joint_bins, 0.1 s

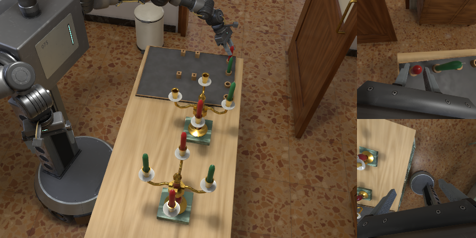R joints 153 53 -125 133 -80 37 -152, 360 -359 1240, 0 0 -100, -72 -70 0, 110. L joints 75 55 -111 37 -24 24 92, 648 685 914, 57 -2 -82, -3 -100 0, 36. Torso joints 826. Base. Camera 951 -783 2200, -23 57 -79, 91 41 4

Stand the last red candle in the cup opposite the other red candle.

128 128 128 128 128 128 128 255 128 128 128 128 128 128 128 18 128 128 128 128
